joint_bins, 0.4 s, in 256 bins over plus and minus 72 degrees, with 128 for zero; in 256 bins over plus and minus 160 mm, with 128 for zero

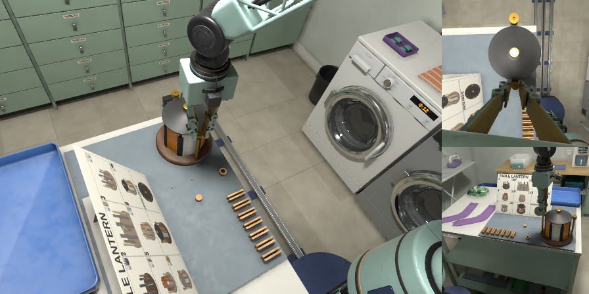R joints 59 37 102 0 41 -139, 427 -664 1007, 0 0 -100, -99 17 0, 23. Torso joints 155. Camera 712 -229 1686, -38 -43 -82, -87 48 15

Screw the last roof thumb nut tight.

128 128 128 128 128 192 25 128
